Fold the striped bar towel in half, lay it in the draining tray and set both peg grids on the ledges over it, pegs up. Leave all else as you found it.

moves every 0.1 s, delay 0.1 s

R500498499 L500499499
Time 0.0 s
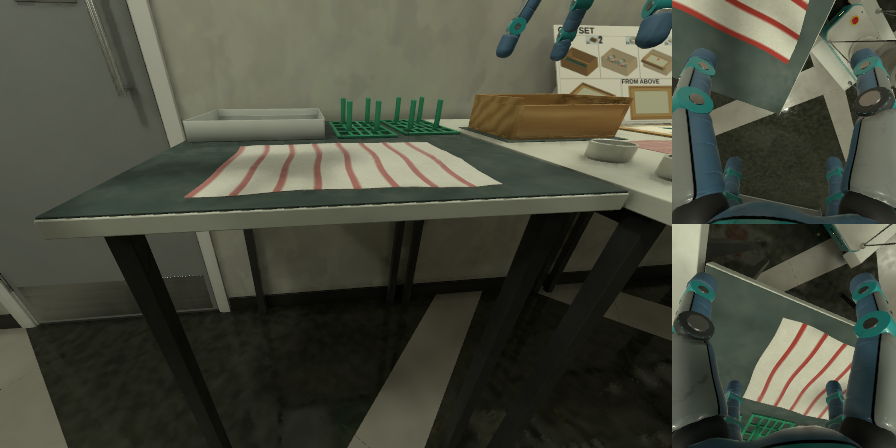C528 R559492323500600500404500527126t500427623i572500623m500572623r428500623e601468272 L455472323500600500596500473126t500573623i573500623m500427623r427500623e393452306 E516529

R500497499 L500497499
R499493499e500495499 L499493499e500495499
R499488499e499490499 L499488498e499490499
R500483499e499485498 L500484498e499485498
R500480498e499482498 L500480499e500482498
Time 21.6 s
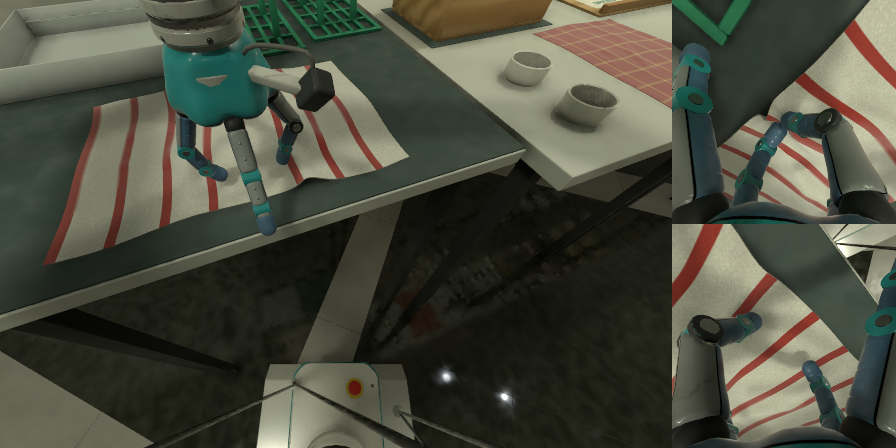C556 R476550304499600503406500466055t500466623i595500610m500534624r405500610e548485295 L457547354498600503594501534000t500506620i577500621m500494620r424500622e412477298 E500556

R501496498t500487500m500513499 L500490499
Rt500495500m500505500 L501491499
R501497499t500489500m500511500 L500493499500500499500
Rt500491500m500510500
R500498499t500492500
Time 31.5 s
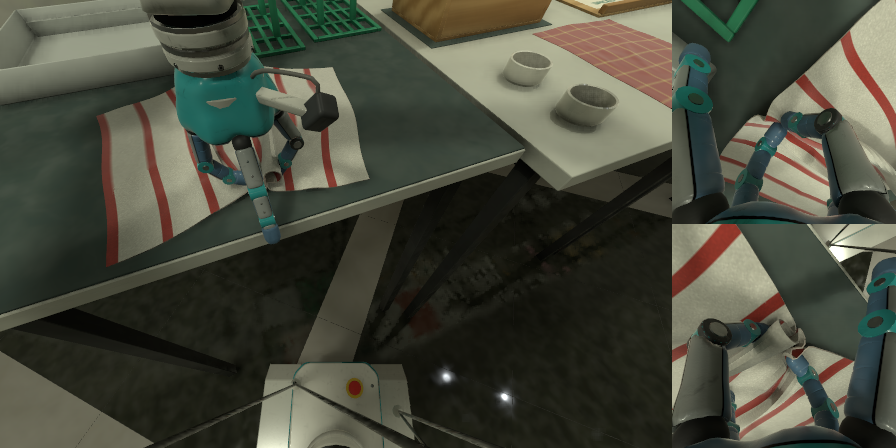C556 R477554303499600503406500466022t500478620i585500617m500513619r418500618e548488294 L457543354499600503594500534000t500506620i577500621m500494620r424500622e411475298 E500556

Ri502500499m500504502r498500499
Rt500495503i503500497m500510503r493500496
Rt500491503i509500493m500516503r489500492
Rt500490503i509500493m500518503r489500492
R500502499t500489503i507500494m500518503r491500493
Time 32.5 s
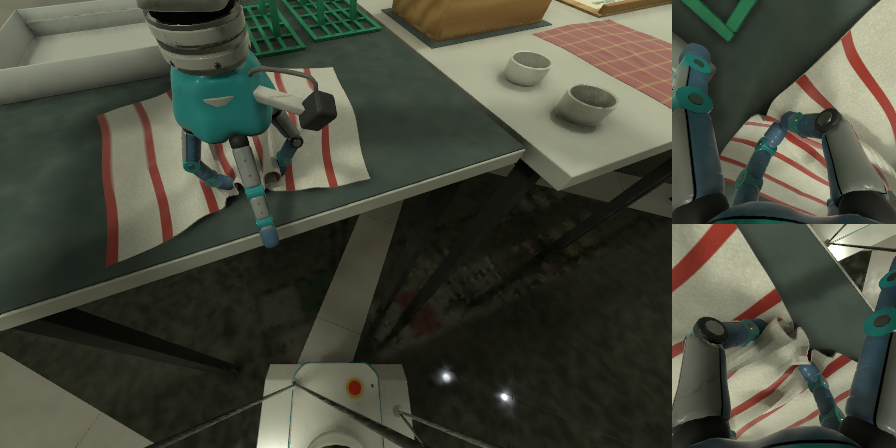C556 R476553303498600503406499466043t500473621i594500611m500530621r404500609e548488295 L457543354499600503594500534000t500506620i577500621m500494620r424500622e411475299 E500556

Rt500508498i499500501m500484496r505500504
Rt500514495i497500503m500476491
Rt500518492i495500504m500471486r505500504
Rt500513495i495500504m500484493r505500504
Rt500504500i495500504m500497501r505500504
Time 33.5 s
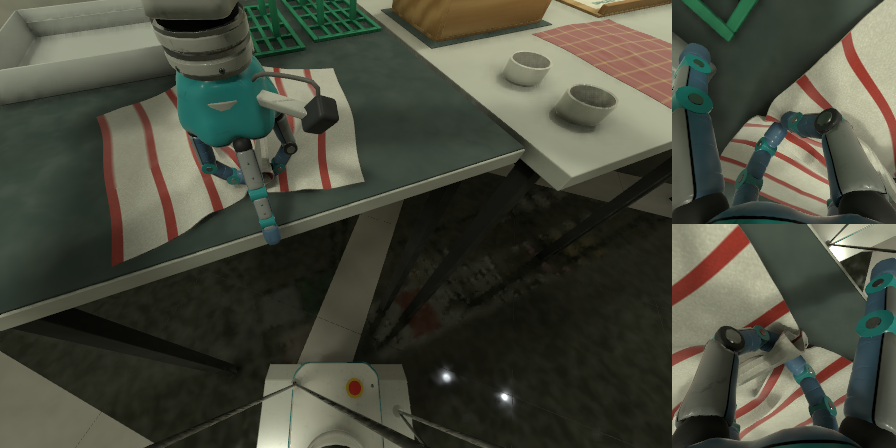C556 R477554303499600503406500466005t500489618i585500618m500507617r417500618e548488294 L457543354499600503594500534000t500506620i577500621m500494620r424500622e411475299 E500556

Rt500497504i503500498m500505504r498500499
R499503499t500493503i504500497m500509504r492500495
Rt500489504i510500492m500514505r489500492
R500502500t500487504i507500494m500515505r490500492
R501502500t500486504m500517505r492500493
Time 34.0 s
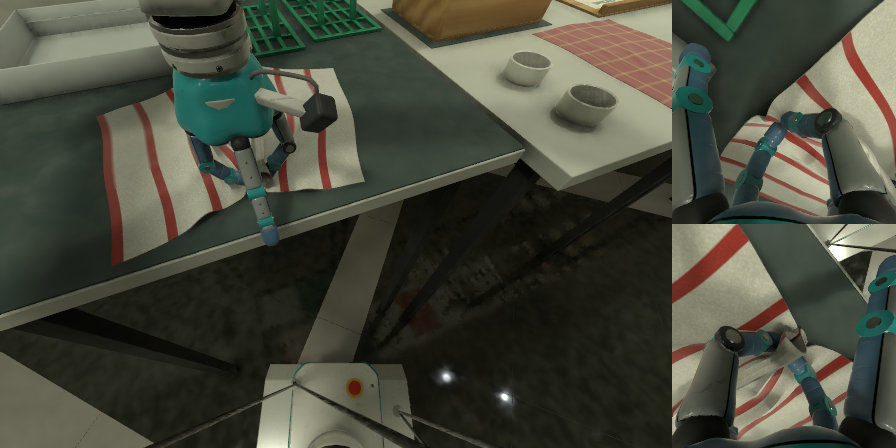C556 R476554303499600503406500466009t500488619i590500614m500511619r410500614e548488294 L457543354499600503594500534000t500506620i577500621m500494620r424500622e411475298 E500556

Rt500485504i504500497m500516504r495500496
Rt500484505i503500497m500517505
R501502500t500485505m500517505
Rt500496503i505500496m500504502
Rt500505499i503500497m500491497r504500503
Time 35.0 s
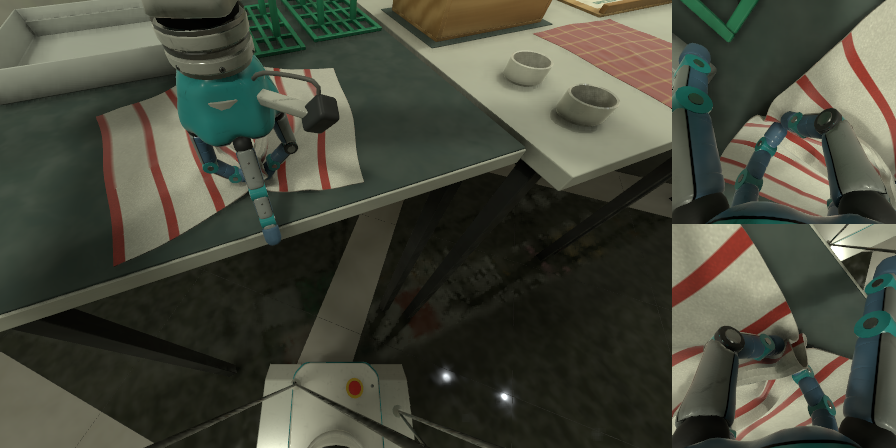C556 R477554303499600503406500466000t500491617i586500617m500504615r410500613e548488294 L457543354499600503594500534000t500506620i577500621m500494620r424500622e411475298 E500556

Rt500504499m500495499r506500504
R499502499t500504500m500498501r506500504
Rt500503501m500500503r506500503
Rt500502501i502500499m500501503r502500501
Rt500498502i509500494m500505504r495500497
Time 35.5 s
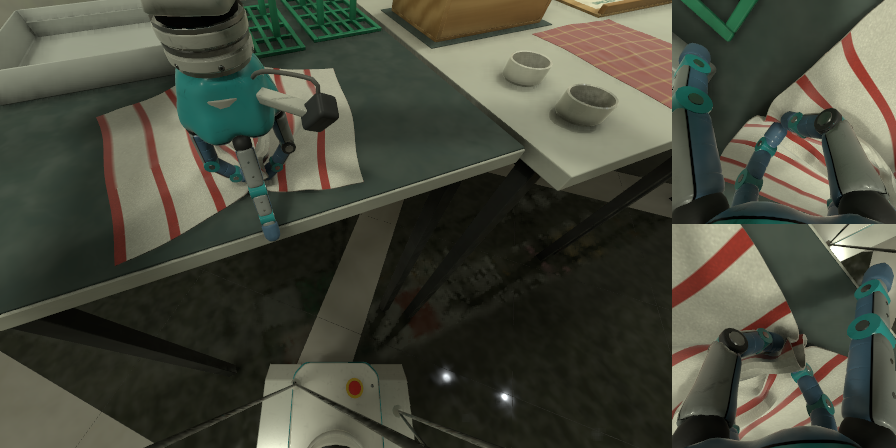C556 R477554303499600503406500466001t500490619i581500620m500505617r418500619e548488294 L457543354499600503594500534000t500506620i577500621m500494620r424500622e411475299 E500556

R500502499t500495503i514500490m500510505r489500493
Rt500493503i510500492m500512505r489500492
R500502499t500491504m500513505r491500493
Rt500490504i503500497m500514505
Rt500491505m500512506
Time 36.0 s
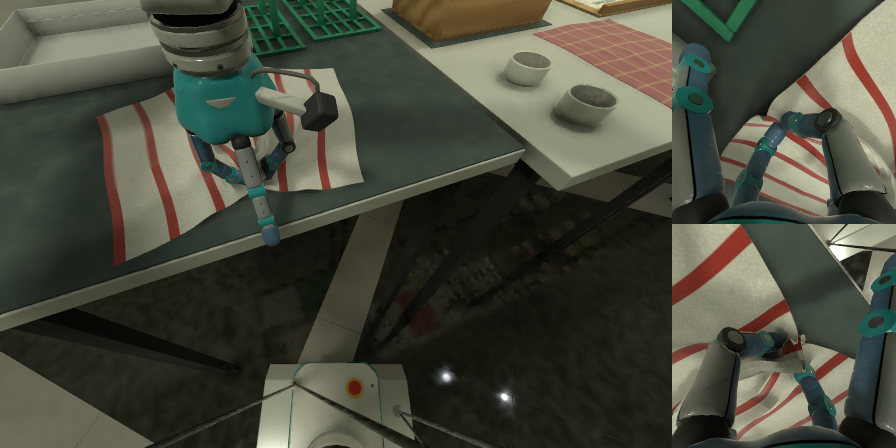C556 R477554303498600503406500466007t500489620i590500614m500510620r406500610e548488294 L457543354499600503594500534000t500506620i577500621m500494620r424500622e411475298 E500556

Rt500496503i506500495m500503502
Rt500502500i504500497m500495498r502500502
R501502499t500507497i501500500m500488494r505500504
Rt500513493i497500503m500480487r506500505
Rt500515490i495500504m500478483r506500504
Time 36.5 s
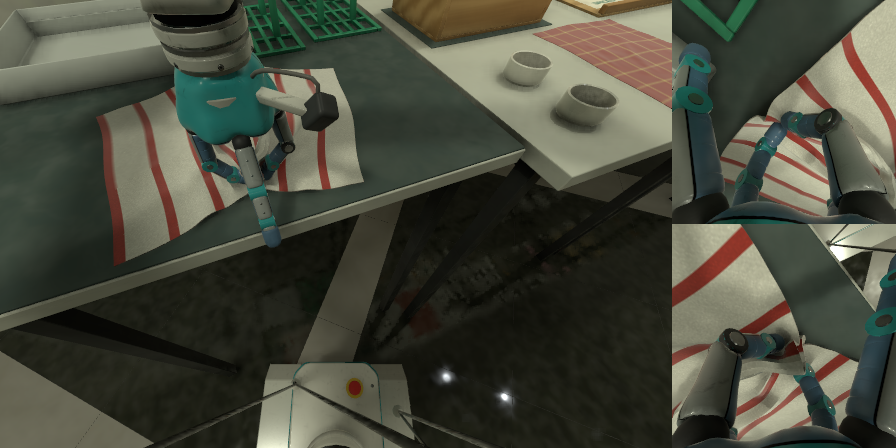C556 R477554303499600503406500466001t500492619i592500612m500506618r407500611e548488294 L457543354499600503594500534000t500506620i577500621m500494620r424500622e411475298 E500556

Rt500518487i495500504m500476479r505500504
Rt500519486i495500503m500475478r506500504
R499502499i497500502r506500504
Ri498500501
Ri496500503r505500503
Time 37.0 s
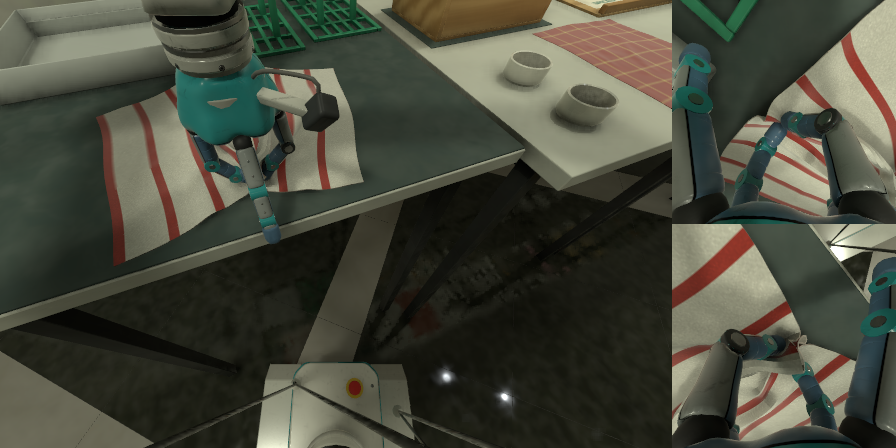C556 R477554303499600503406500466000t500492619i586500617m500505618r415500617e548488294 L457543354499600503594500534000t500506620i577500621m500494620r424500622e411475298 E500556

Rr505500503
hold
Ri501500499
R499501498r502500501
hold
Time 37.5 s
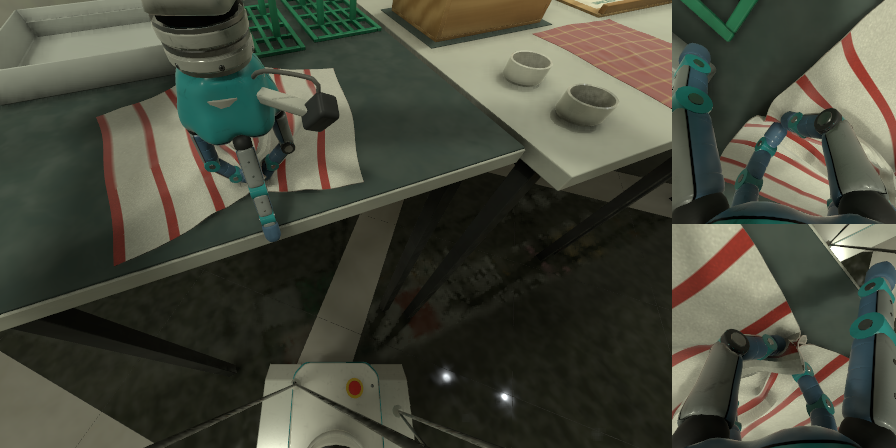C556 R477554303499600503406500466000t500492619i582500619m500505618r420500620e548488294 L457543354499600503594500534000t500506620i577500621m500494620r424500622e411475298 E500556

hold
Rr501500500 L500498499
hold
Rr501500500
Rr502500501
Rt500516489i505500497m500477482r501500500
Rt500507496m500489493r492500496
R499500499t500491502i511500493m500509503r486500492
Rt500486504i513500490m500516505r487500492
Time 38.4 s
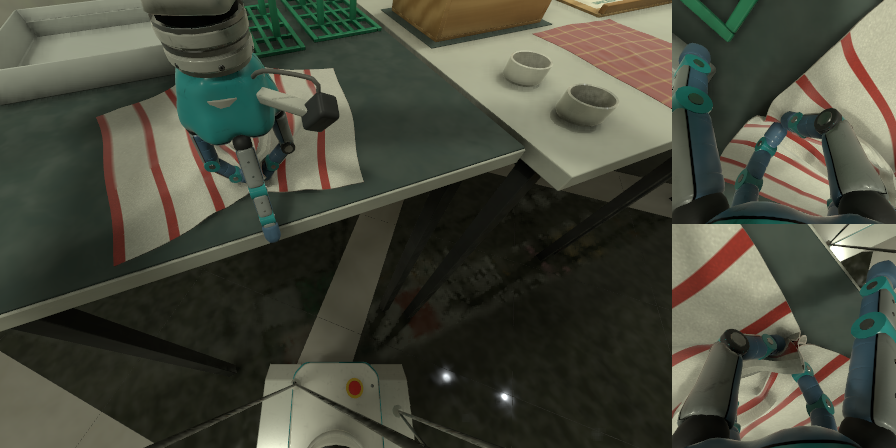C556 R477554303499600503406500466000t500492619i584500618m500505618r419500619e548488294 L457543354499600503594500534000t500506620i577500621m500494620r424500622e411475298 E500556

Rt500483505m500520506r489500492
Rt500479505m500524505r492500493
R502502499t500479504m500524504r494500495
Rt500480503m500522503
R501502500t500482503i501500499m500520503
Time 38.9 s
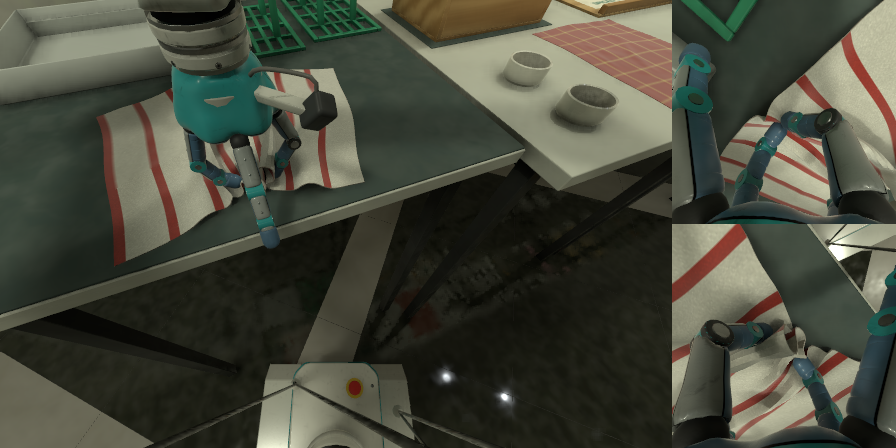C556 R476554303498600503406499466032t500477621i596500609m500523621r405500609e548488294 L457543354499600503594500534000t500506620i577500621m500494620r424500622e411475298 E500556

Rm500518503
Rt500481502m500521502
R502502500m500519501
Rt500479500m500524500
Rt500483500
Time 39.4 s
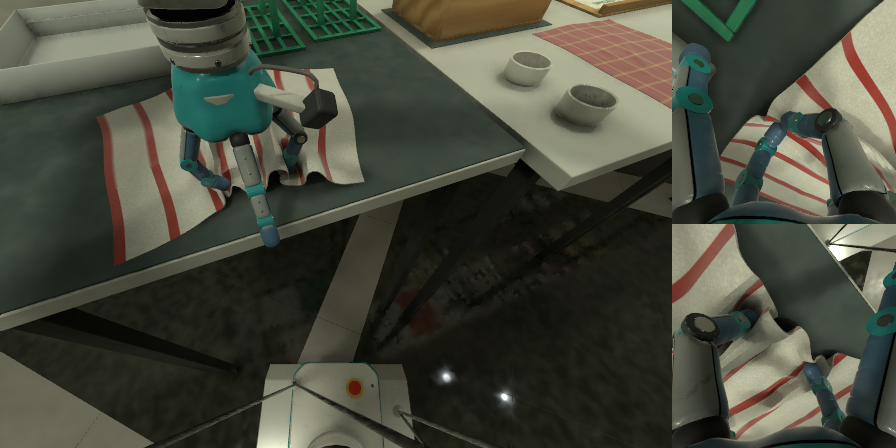C556 R477553303498600503406500466062t500462623i595500610m500537622r404500608e548487295 L457543354499600503594500534000t500506620i577500621m500494620r424500622e411475298 E500556

R501501499t500481499m500522499
R500501499t500493500m500510501
Rt500513500i499500500m500487500r502500502
Rt500530497i498500502m500468494r505500504
Rt500539491i496500504m500456484r505500504
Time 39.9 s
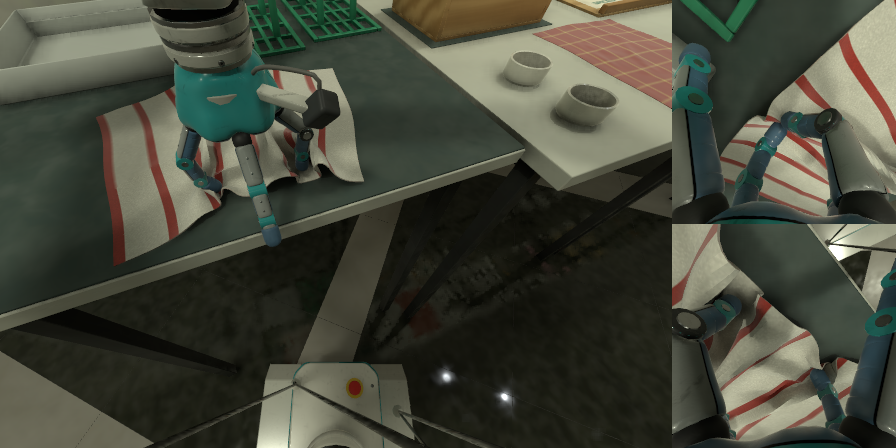C556 R477553303498600503406499466080t500450623i594500611m500544622r404500609e549488295 L457543354499600503594500534000t500506620i577500621m500494620r424500622e411475298 E500556

R500502499t500533490i495500504m500462483r505500504
Rt500516494i497500502m500482491r502500502
Rt500491504i501500499m500510507r499500499
R500498499t500473509i506500495m500536515r496500496
Rt500470507i507500494m500542513
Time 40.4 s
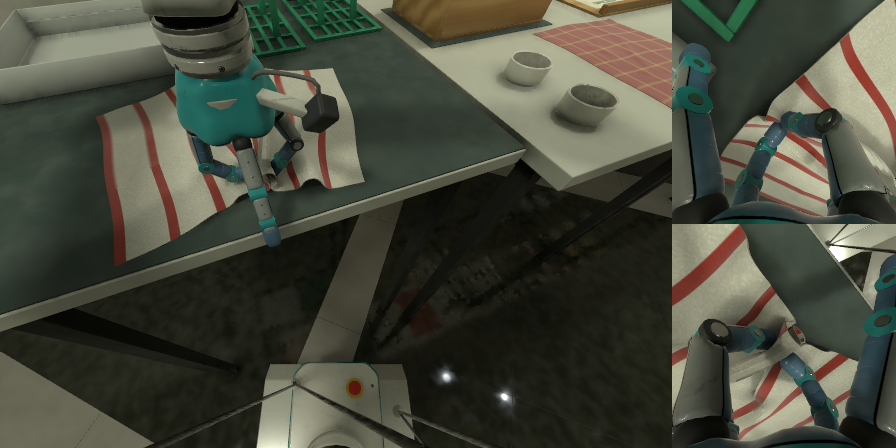C556 R477554303499600503406500466017t500479618i590500614m500510614r409500613e548488294 L457543354499600503594500534000t500506620i577500621m500494620r424500622e411475298 E500556

Rt500475504r496500497
Rt500479501m500523502
Rt500479499m500526500
Rt500481498m500526499r497500497
Rt500482498m500532498r497500497
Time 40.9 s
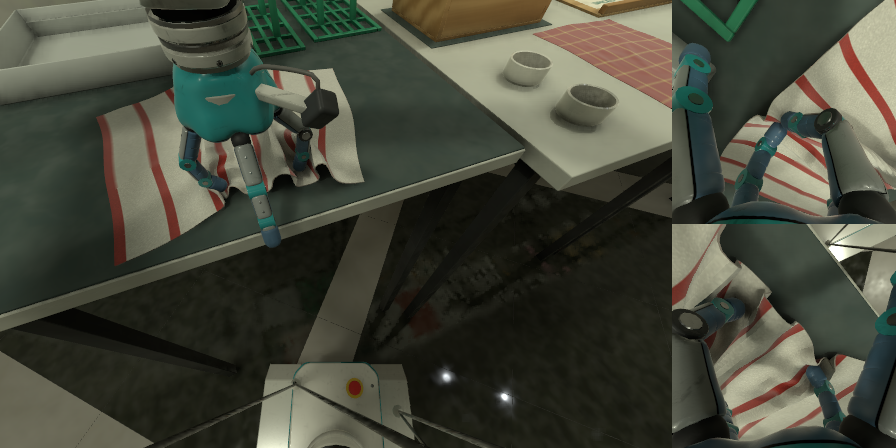C556 R477553303499600503406500466080t500446622i596500609m500541622r406500611e548487295 L457543354499600503594500534000t500506620i577500621m500494620r424500622e411475298 E500556

Rt500496501m500533497
R498501498t500503502m500531495
Rm500526494
Rt500506502m500506499
Rt500510502m500492504
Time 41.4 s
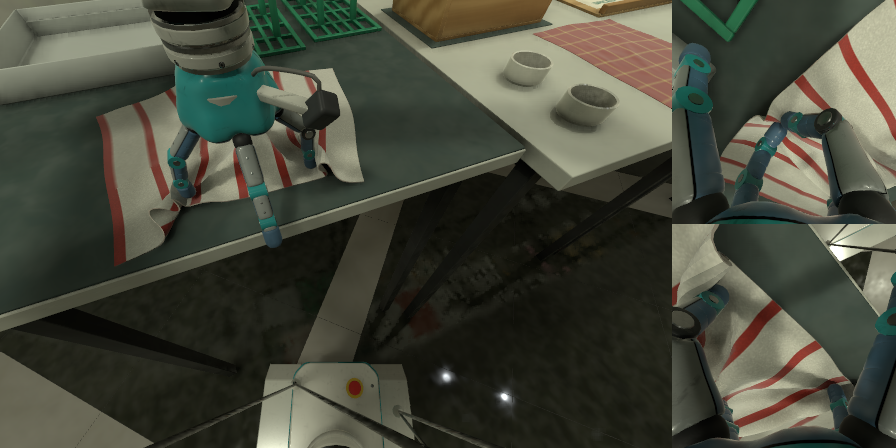C556 R477554303499600503406500466124t500437622i596500609m500575619r407500611e549488294 L457543354499600503594500534000t500506620i577500621m500494620r424500622e411475298 E500556

R499501498t500518501i498500502m500476506r498500499
R499502498500500501500t500529499i496500504m500460504r501500500
Rt500539495i495500504m500447496r503500503
R501502499t500535494i495500504m500448494r505500504
Rt500516496i497500502m500462494
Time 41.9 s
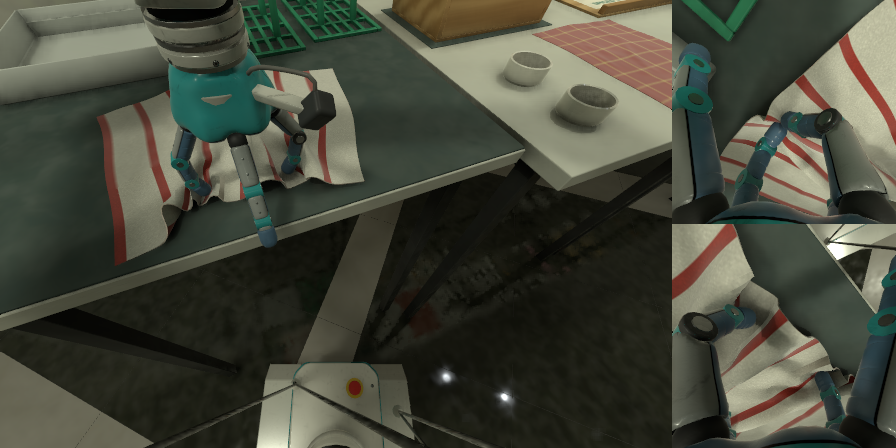C556 R476553303497600503406498466065t500468621i592500612m500547624r408500612e548488295 L457543354499600503594500534000t500506620i577500621m500494620r424500622e411475299 E500556

Rt500488504i502500499m500494500r499500499
Rt500468506i505500496m500530504r495500495
R501500500t500464504i506500495m500540503r493500494
R501502500t500463500m500543499
Rt500469496i502500498m500542495
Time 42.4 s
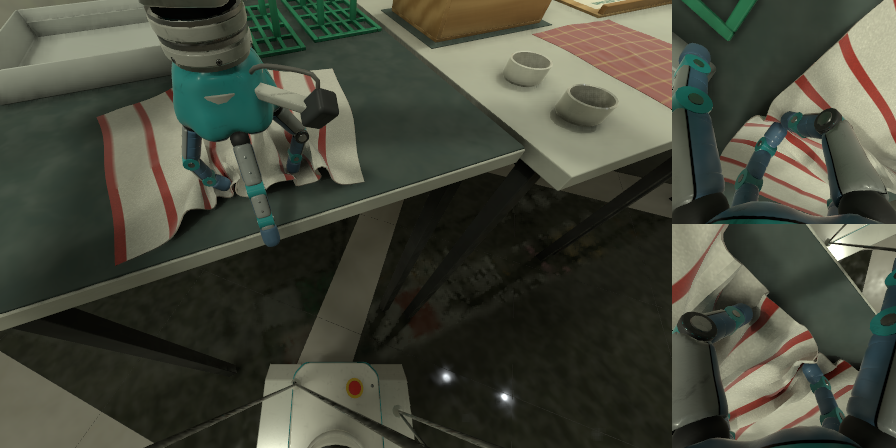C555 R477553303498600503406499466073t500451624i595500610m500537624r405500610e549488295 L457543354499600503594500534000t500506620i577500621m500494620r424500622e411475299 E500556

R499503499t500480495m500542493
R497501497t500499500m500540491
Rt500508502m500530490
R500499499t500510503m500510495
Rt500509502m500489504
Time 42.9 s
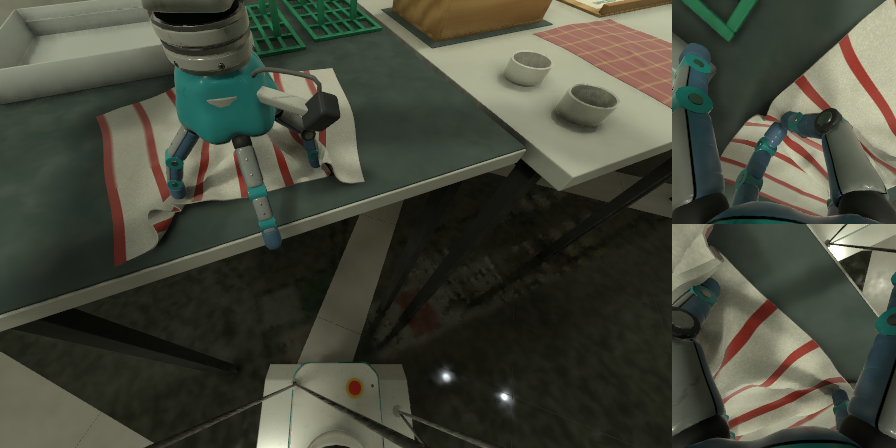C556 R477554303498600503406499466126t500432622i596500608m500583616r404500608e549488294 L457543354499600503594500534000t500506620i577500621m500494620r424500622e411475298 E500556

Rt500513502i499500501m500480509r501500501
R499500499t500521502i496500503m500468510r504500503
Rt500531501i495500504m500458506r505500504
Rt500535498i495500504m500451500r505500504
Ri495500504m500457498r505500504
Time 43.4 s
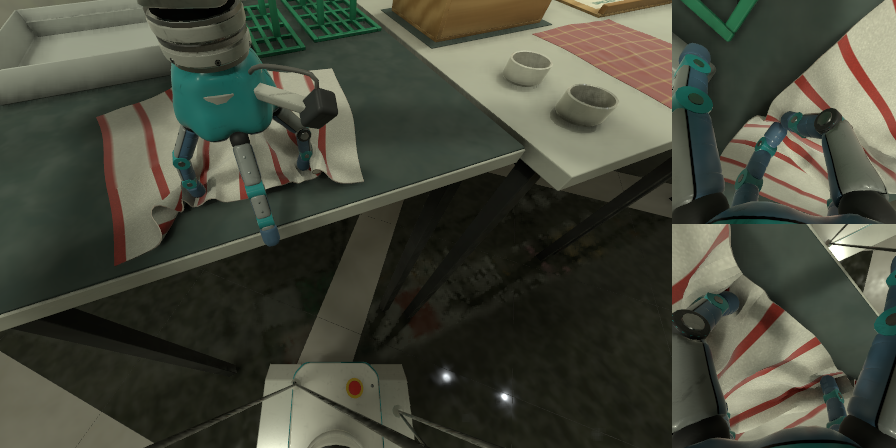C556 R476553303498600503406499466094t500451624i593500611m500559625r407500611e548487295 L457543354499600503594500534000t500506620i577500621m500494620r424500622e411475299 E500556

Rt500510499i495500504m500470498r505500504
Rt500496501i494500504m500485498r506500504
Rt500495501i494500504m500491497r506500504
Rt500508498i494500504m500483494r506500504
Rt500506499i494500503m500486496r506500503
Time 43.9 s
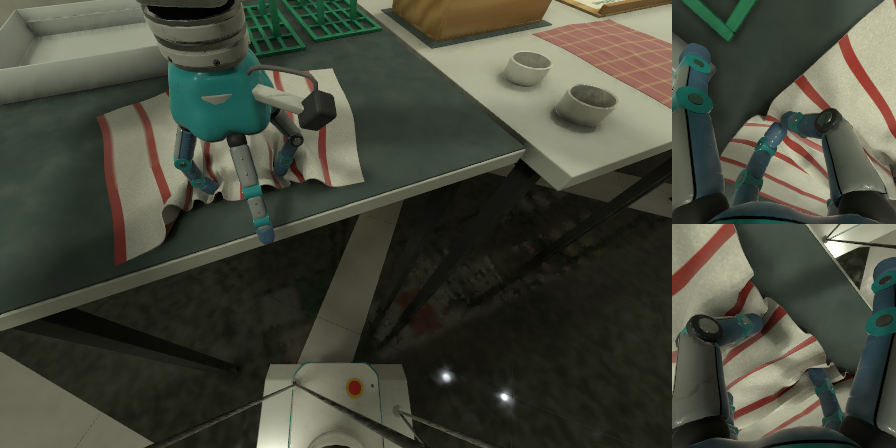C556 R476553303496600503406497466061t500468622i585500617m500543624r415500617e549488295 L457543354499600503594500534000t500506620i577500621m500494620r424500622e411475298 E500556

Rt500503500i495500503m500492498r505500503
Rt500501501i498500501r502500501
Ri503500499m500500501r497500499
Ri506500497m500501501r494500497
Rt500499501i506500496r494500497
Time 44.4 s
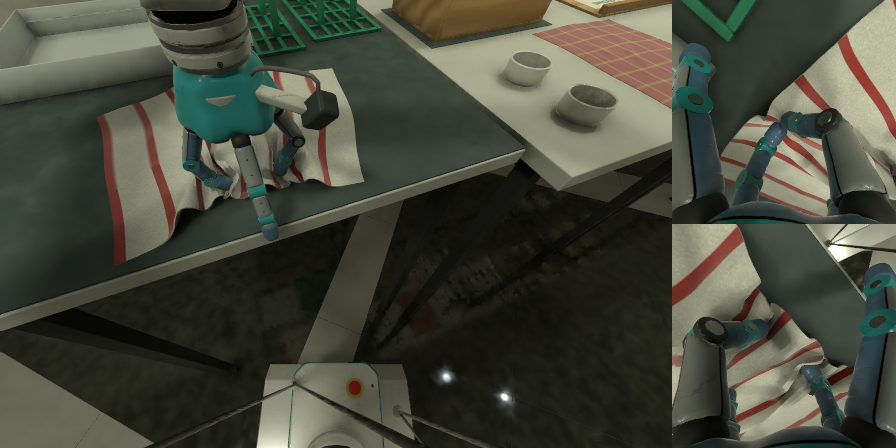C556 R477553303499600503406500466046t500474621i582500619m500533622r418500619e548488295 L457543354499600503594500534000t500506620i577500621m500494620r424500622e411475298 E500556

R500499500t500493502i506500496m500505501r494500496
R500497500t500485502i508500494m500511501r494500496
R500494499t500481501i509500493m500513501r495500496
R500491499t500482501i507500494
R500490500t500490500r495500496
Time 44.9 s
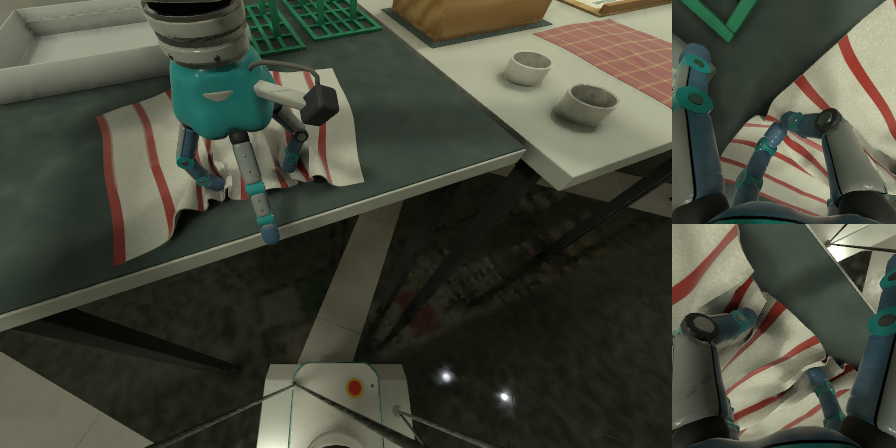C556 R477552303498600503406500466071t500458623i593500611m500543623r409500613e549487295 L457543354499600503594500534000t500506620i577500621m500494620r424500622e411475298 E500556

R499490500t500497500r495500496
R499489499
R499489499t500501500m500501500
R499491500
R499494500500499501500
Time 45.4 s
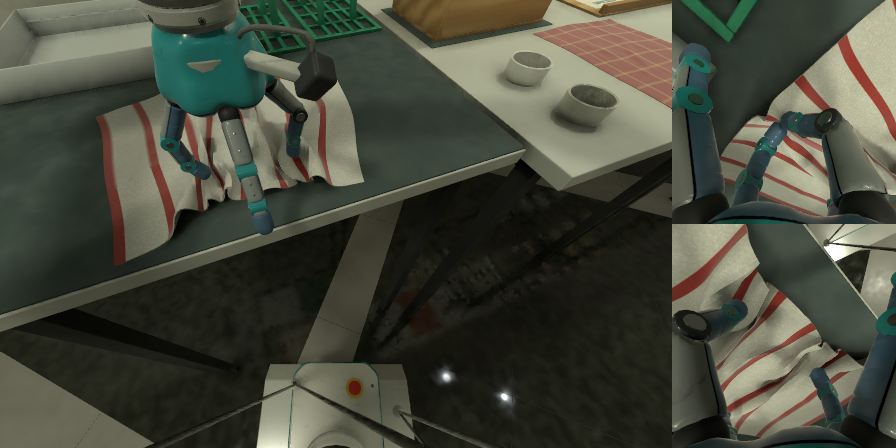C556 R476547303498600503406499466080t500453623i596500609m500546623r404500609e549485295 L457543354499600503594500534000t500506620i577500621m500494620r424500622e411475298 E500556

hold
R501498499500500500500
hold
hold
R499501499t500506500m500494500
R499504500t500512500m500488500
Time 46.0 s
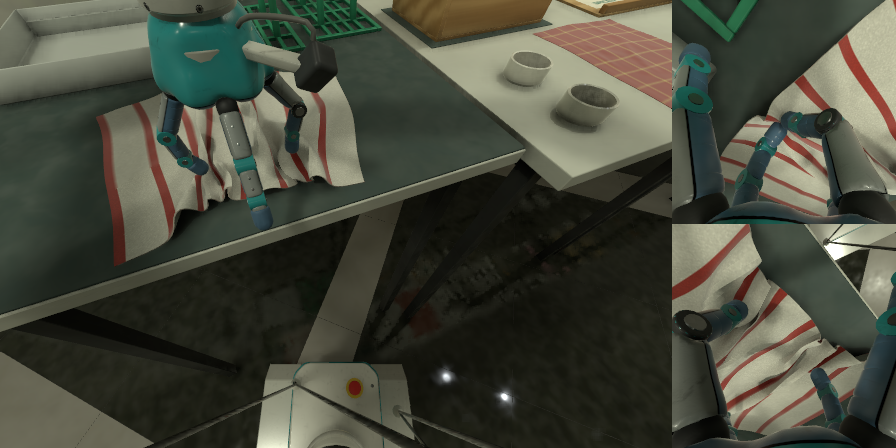C556 R476546303498600503406499465080t500453623i596500609m500546623r404500609e549484296 L457543354499600503594500534000t500506620i577500621m500494620r424500622e411475298 E500556

R499505500t500512500m500488500
R498504499t500512500m500488500
R498503499t500512500m500488500
R498504499t500512500m500488500
R499505499t500512500m500488500
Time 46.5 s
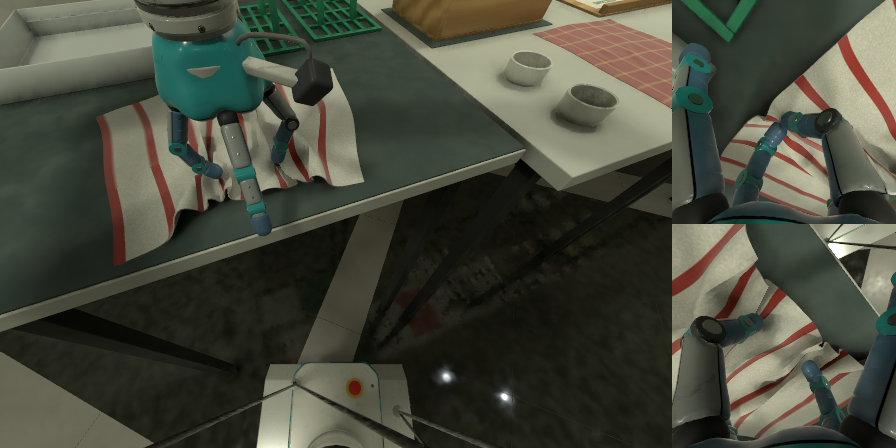C556 R475549303498600503406499465048t500470623i596500609m500531623r404500609e548485295 L457543354499600503594500534000t500506620i577500621m500494620r424500622e411475298 E500556

R499506499t500512500m500488500
R500506499t500505498m500492497
R500505499t500516492i497500503m500477488r502500501
R499503499t500524485i495500504m500467477r504500504
R497501498t500521487r505500504
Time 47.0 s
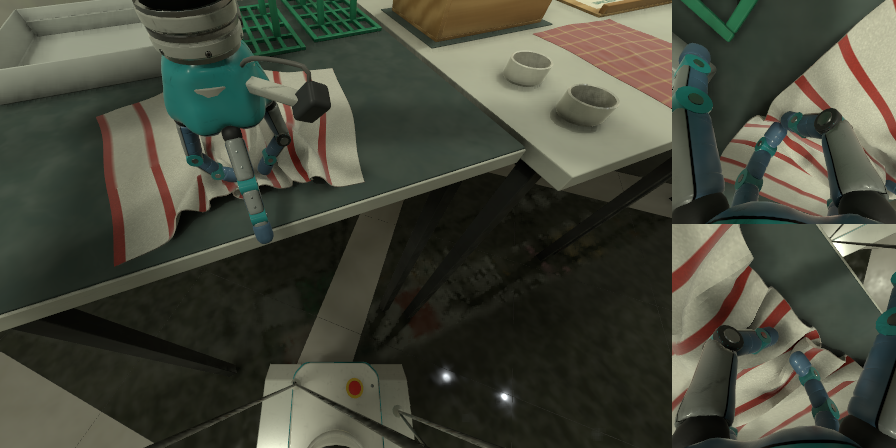C556 R475552303498600503406499465013t500486621i596500609m500513620r405500610e547487294 L457543354499600503594500534000t500506620i577500621m500494620r424500622e411475298 E500556

R496499498t500509494i498500501m500487491r501500501
R496498498t500496502i503500498m500503502r497500497
R496498498t500483505i505500496m500518507r495500495
R496498497t500481504m500522507r497500497
Rt500487503
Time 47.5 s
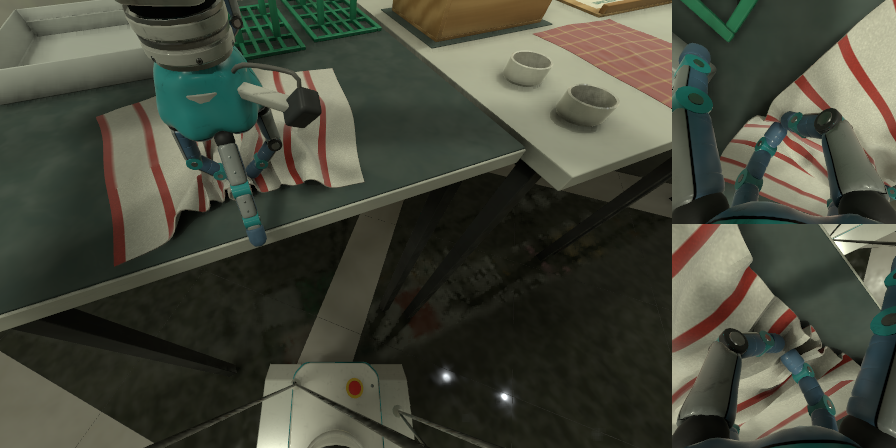C556 R473553303498600503406499465007t500488620i595500610m500508618r408500612e545488293 L457543354499600503594500534000t500506620i577500621m500494620r424500622e411475298 E500556

Ri502500498m500508502
Rt500500499i503500497
Rt500499500
Rt500499500
R500495499t500500501
R500491499
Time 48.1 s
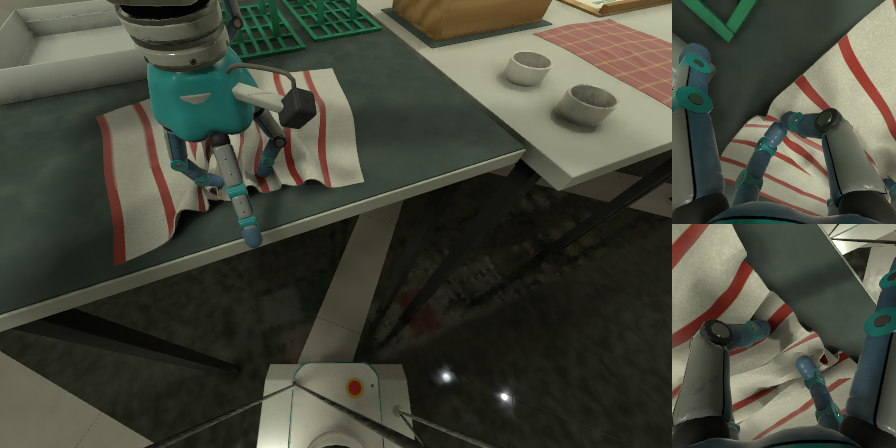C556 R473553303498600503406499465036t500475623i594500610m500525623r408500612e545488293 L457543354499600503594500534000t500506620i577500621m500494620r424500622e411475298 E500556

R499488499
R499488499t500503500i502500498m500497500r496500496
R498490499t500506498i501500499m500491497r497500497
R497492498t500504500i502500498m500497500r496500496
R497495497t500510500m500491500
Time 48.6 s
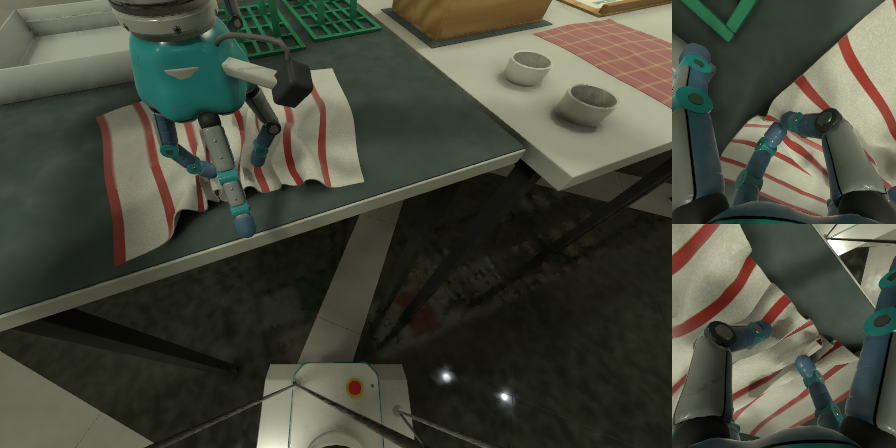C556 R472548303498600503406499465031t500478623i594500611m500522623r408500612e545485294 L457543354499600503594500534000t500506620i577500621m500494620r424500622e411475298 E500556

R497497497t500503499m500495499r496500497
R497499497t500513493i500500499m500480490r498500499
R497501498t500504500i503500497m500496500r496500497
R499504499t500500502
R500506500t500498504m500504505
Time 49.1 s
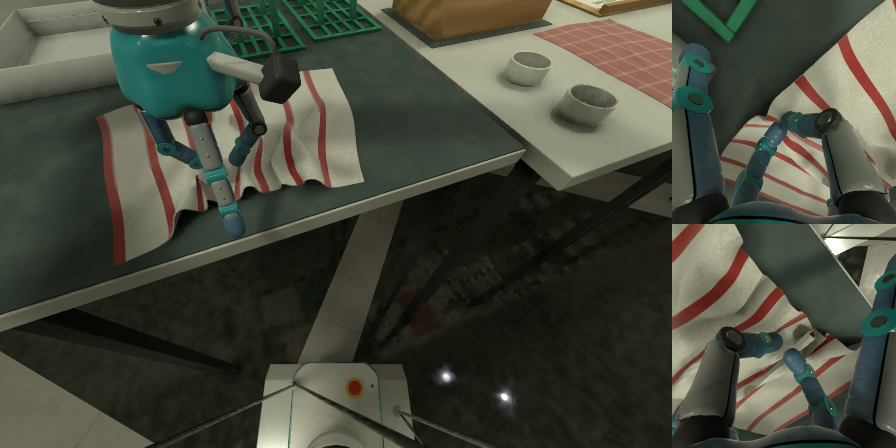C556 R470547302498600503406499465003t500490619i592500612m500507618r406500611e543485294 L457543354499600503594500534000t500506620i577500621m500494620r424500622e411475298 E500556

R500506499t500502501m500499502
R500506499t500504499m500495498
R500506499t500515492i501500499m500479487r503500503
R501505499t500501500i503500497m500499500r500500499
R501504499t500497502m500505503
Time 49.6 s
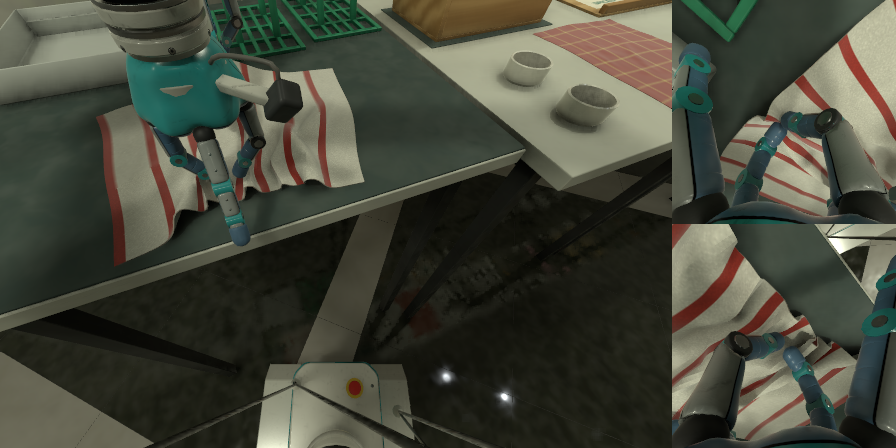C556 R470551302498600503406499465000t500494621i593500612m500505620r404500609e543487293 L457543354499600503594500534000t500506620i577500621m500494620r424500622e411475298 E500556

R501503500t500493503i506500495m500509504r499500499
Rt500491501m500510502r497500497
R501499500t500495500i503500497m500506501
R502499500t500489500i502500498m500510500r497500497
R503499500t500489500r497500497
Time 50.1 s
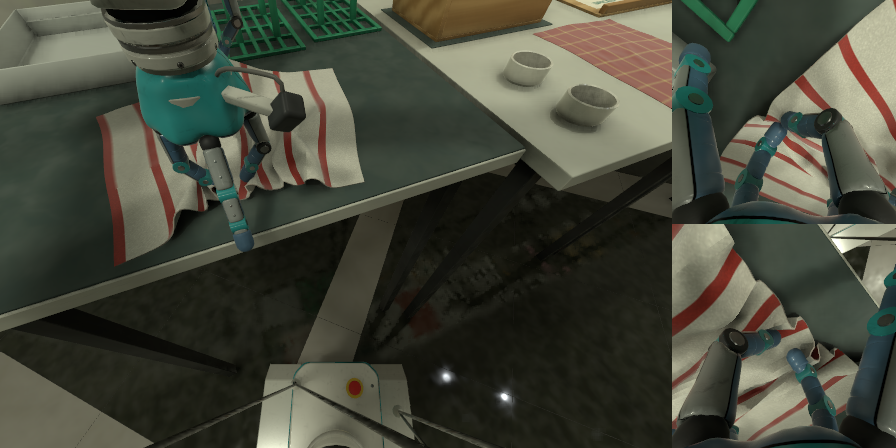C556 R471553302498600503406499465014t500486623i596500609m500513623r406500610e543488292 L457543354499600503594500534000t500506620i577500621m500494620r424500622e411475298 E500556

R502499500t500490500i502500498
Rt500494500i503500497m500505500
Rt500496501m500504501
Rt500497500i502500498m500501500r498500498
Rt500506498i501500499m500489496r499500499
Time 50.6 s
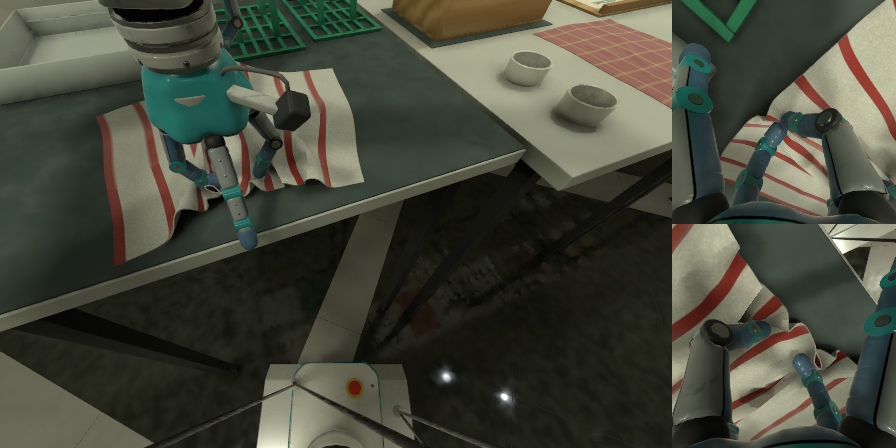C556 R472553302498600503406499465032t500476622i594500610m500521623r406500610e544488293 L457543354499600503594500534000t500506620i577500621m500494620r424500622e411475298 E500556

Rt500510496m500484493
R501498499t500507498m500490496
R502497499t500499501i503500497m500505501r497500497
R503497500t500493503m500515505
R503498501t500493503m500514505
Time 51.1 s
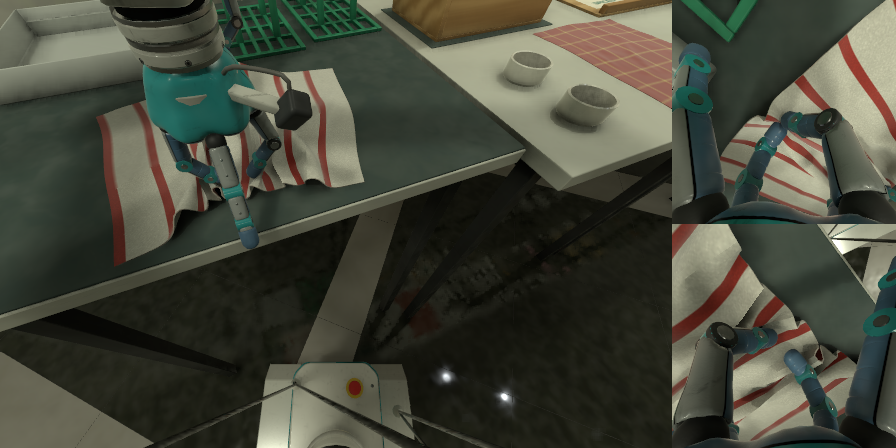C556 R472553302498600503406499465014t500482620i593500611m500511618r407500611e544488293 L457543354499600503594500534000t500506620i577500621m500494620r424500622e411475298 E500556

Ri502500498r498500498
hold
R500499499
Ri502500498r498500498
hold
R500501499i502500498r498500498
R500502499i502500498r498500498
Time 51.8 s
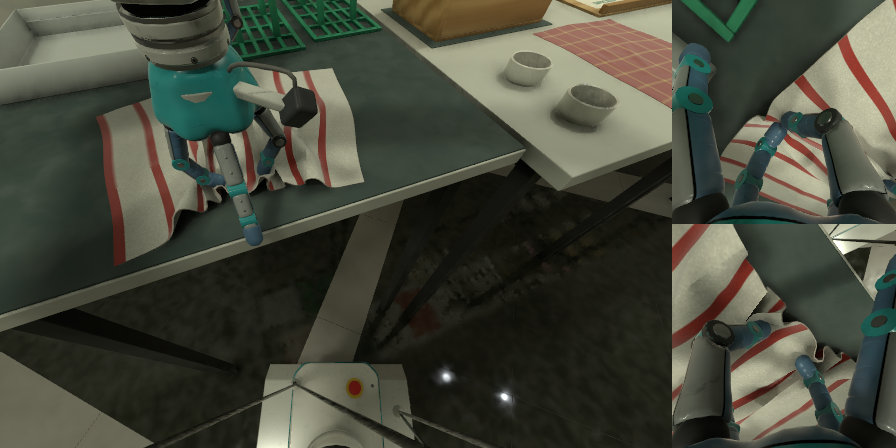C556 R473553303498600503406499465034t500476623i592500612m500524623r408500612e545488293 L457543354499600503594500534000t500506620i577500621m500494620r424500622e411475298 E500556

R500503499i502500498r498500498
R500504499i502500498m500501500
R500503499t500499501
Rr496500497
Rt500498501i504500497m500501500
R500502499m500502501
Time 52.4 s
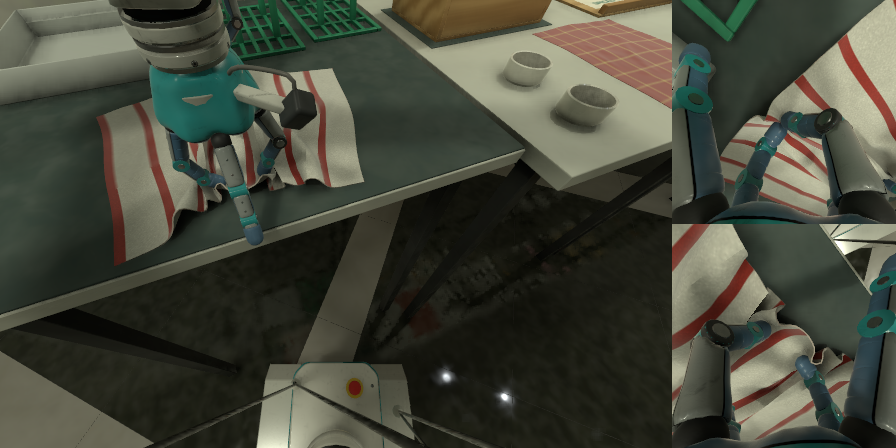C556 R473553303498600503406499465034t500476622i590500614m500524623r409500613e545488293 L457543354499600503594500534000t500506620i577500621m500494620r424500622e411475298 E500556

Rr497500497
Rt500498502i503500497r497500497
Ri503500497r497500497
Rt500497502i503500497
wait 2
Rt500502500i503500497m500496499r497500497
Rt500508497i501500499m500488496r499500499
Rt500513495i498500501m500482492r502500501
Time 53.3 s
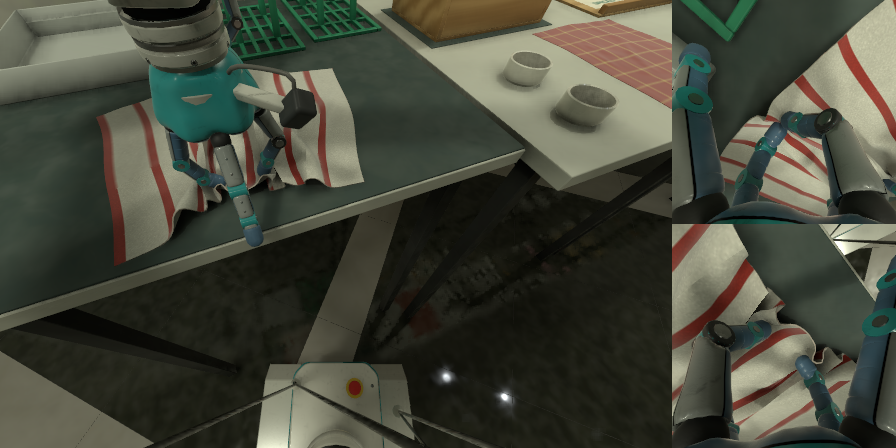C556 R473553303498600503406500465034t500476623i593500611m500524623r407500611e545488293 L457543354499600503594500534000t500506620i577500621m500494620r424500622e411475298 E500556

Ri496500503r504500503
Rt500511495i496500503m500486493r504500503
R499500499t500492504i504500497m500511506r496500497
R500501499t500492505i509500492m500511507r491500492
R500502499t500492505m500512507
